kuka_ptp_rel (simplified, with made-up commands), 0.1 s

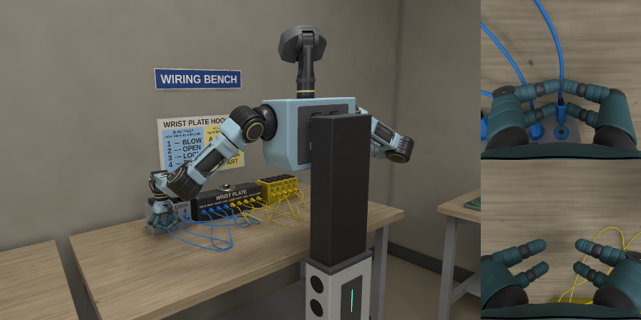R joints -46 46 27 132 52 -96 -76, 242 -390 115, -8 0 -100, -2 100 0, 35, tips 19 -25 110, 19 25 110, -19 25 109, -19 -25 109. L joints 24 42 -26 75 47 -90 -82, 461 384 39, -10 0 -100, 1 100 0, 0, tips 19 6 109, 19 -7 109, -19 -12 107, -19 13 107. Torso joints 861. Base. Camera -770 821 574, 82 -54 -19, -56 -83 -3

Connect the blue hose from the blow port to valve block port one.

R: PTP_REL {A1 0.06, A2 0.03, A3 -0.04, A4 -0.05, A5 0.01, A6 0.00, A7 0.01}
R: GRIP(34.7)
L: PTP_REL {A1 1.25, A2 -0.66, A3 -0.35, A4 -1.50, A5 -0.30, A6 -0.06, A7 -0.54}
